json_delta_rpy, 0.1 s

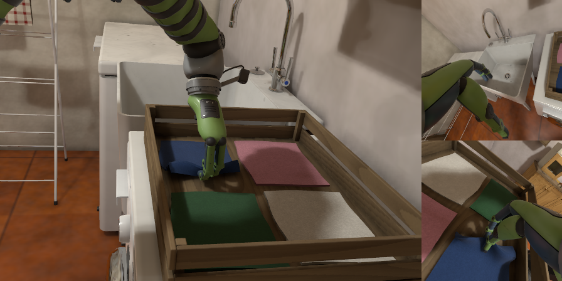R 537 -479 28, 7 7 -99, -71 -69 -10, 4, tips 14 18 147, 23 38 142, 6 37 142. L 594 -100 302, 0 0 -100, -100 0 0, 118, tips 15 27 141, 23 -110 144, 6 -110 144. Camera -60 -827 414, 79 46 -42, 54 -83 11

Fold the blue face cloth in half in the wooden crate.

{"right": {"position": {"x": 1.1, "y": -0.2, "z": 5.1}, "grip": 0.00}}
